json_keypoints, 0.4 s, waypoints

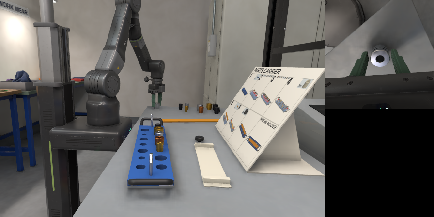R 276 337 30, 0 -1 -100, 52 86 0, 48. Base. Camera 380 -954 264, -5 98 -20, 100 6 2
{"arm": {"points": [276.5, 337.2, 150.3, 259.0, 307.5, 30.4, 294.0, 365.6, 30.1]}, "base": [0.0, 0.0, 0.000]}

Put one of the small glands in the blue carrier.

{"arm": {"points": [276.7, 337.7, 150.1, 269.5, 324.9, 30.2, 283.8, 348.7, 30.0]}, "base": [0.0, 0.1, 0.000]}
